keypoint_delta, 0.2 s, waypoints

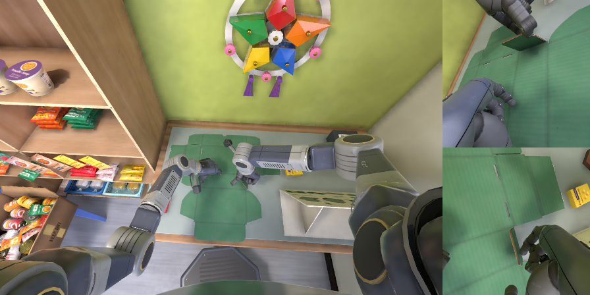R 78 781 326, -35 89 -30, 74 46 50, 30, tips 16 16 107, 16 79 109, 6 44 74, -10 40 66, -21 39 60. L -49 822 364, 0 100 1, -89 0 -46, 48, tips 15 -3 124, 14 -88 125, 6 -44 66, -10 -41 59, -21 -41 53. Base. Head -6 57. Camera 1688, 0 84 54, 100 0 0

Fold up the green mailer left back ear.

R471510492524518509523507519t500500500i500500500m501500500r500500500l501500500 L499515494503500499495501495t500497500i501501500m500500502r500500503l500501503 B500500500
